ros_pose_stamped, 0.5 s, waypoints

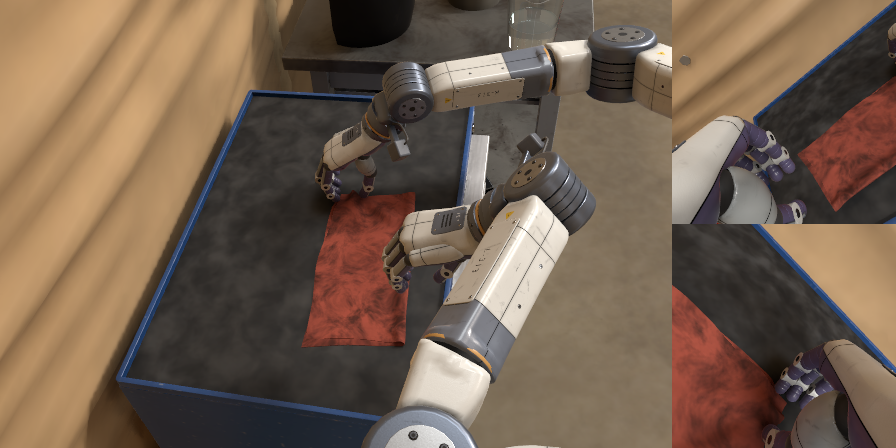R 704 -249 975, 0 0 -100, 93 36 0, 32, tips 15 25 124, 21 72 125, 4 72 125, -13 69 122, -27 71 110. L 496 -13 1127, 16 2 -99, -98 -13 -16, 27, tips 15 -26 125, 21 -67 125, 4 -67 125, -13 -68 122, -27 -69 109. Base. Camera 325 513 1844, 32 -59 -74, -92 -37 -10
right_pose: {position: {x: 0.7035, y: -0.2495, z: 0.9752}, orientation: {x: 0.565, y: 0.825, z: 0.001, w: 0.001}}
right_gripper: {position: 0.0320}
right_thumb: {thumb_x: 0.0151, thumb_y: 0.0249, thumb_z: 0.1240}
right_index: {index_x: 0.0208, index_y: 0.0719, index_z: 0.1252}
right_middle: {middle_x: 0.0043, middle_y: 0.0719, middle_z: 0.1251}
right_ring: {ring_x: -0.0128, ring_y: 0.0694, ring_z: 0.1218}
right_little: {little_x: -0.0272, little_y: 0.0712, little_z: 0.1096}
left_pose: {position: {x: 0.4961, y: -0.0131, z: 1.1274}, orientation: {x: -0.749, y: 0.658, z: -0.055, w: 0.061}}
left_gripper: {position: 0.0266}
left_thumb: {thumb_x: 0.0152, thumb_y: -0.0257, thumb_z: 0.1248}
left_index: {index_x: 0.0212, index_y: -0.0674, index_z: 0.1254}
left_middle: {middle_x: 0.0043, middle_y: -0.0672, middle_z: 0.1252}
left_ring: {ring_x: -0.0128, ring_y: -0.0678, ring_z: 0.1219}
left_little: {little_x: -0.0274, little_y: -0.0694, little_z: 0.1087}
base: {forward: 0.0000, left: 0.0000, turn_left: 0.000}

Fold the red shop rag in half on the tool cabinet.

right_pose: {position: {x: 0.7057, y: -0.2491, z: 0.9793}, orientation: {x: 0.565, y: 0.825, z: 0.002, w: 0.001}}
right_gripper: {position: 0.0087}
right_thumb: {thumb_x: 0.0162, thumb_y: 0.0408, thumb_z: 0.1212}
right_index: {index_x: 0.0208, index_y: 0.0636, index_z: 0.1239}
right_middle: {middle_x: 0.0043, middle_y: 0.0651, middle_z: 0.1241}
right_ring: {ring_x: -0.0127, ring_y: 0.0642, ring_z: 0.1218}
right_little: {little_x: -0.0272, little_y: 0.0674, little_z: 0.1096}
left_pose: {position: {x: 0.4964, y: -0.0131, z: 1.1274}, orientation: {x: -0.749, y: 0.658, z: -0.055, w: 0.061}}
left_thumb: {thumb_x: 0.0152, thumb_y: -0.0258, thumb_z: 0.1248}
left_ring: {ring_x: -0.0127, ring_y: -0.0674, ring_z: 0.1221}
left_little: {little_x: -0.0273, little_y: -0.0694, little_z: 0.1087}
base: {forward: -0.0001, left: 0.0000, turn_left: 0.000}
